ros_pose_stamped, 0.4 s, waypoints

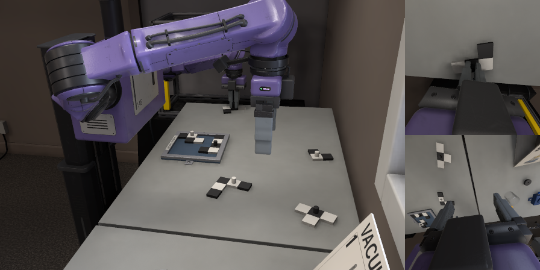R 527 -369 1117, 0 0 -100, 0 -100 0, 94. L 330 430 871, 0 1 -100, -100 6 0, 11. Base. Camera 577 -1015 1423, -24 87 -43, 97 24 -4
right_pose: {position: {x: 0.5268, y: -0.3693, z: 1.1171}, orientation: {x: -1.000, y: 0.000, z: 0.000, w: 0.000}}
right_gripper: {position: 0.0940}
left_pose: {position: {x: 0.3295, y: 0.4295, z: 0.8715}, orientation: {x: -0.686, y: 0.727, z: 0.004, w: 0.001}}
left_gripper: {position: 0.0114}
base: {forward: 0.0000, left: 0.0000, turn_left: 0.000}

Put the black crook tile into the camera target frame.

left_pose: {position: {x: 0.3370, y: 0.4076, z: 0.9140}, orientation: {x: -0.645, y: 0.764, z: 0.003, w: 0.001}}
left_gripper: {position: 0.0000}
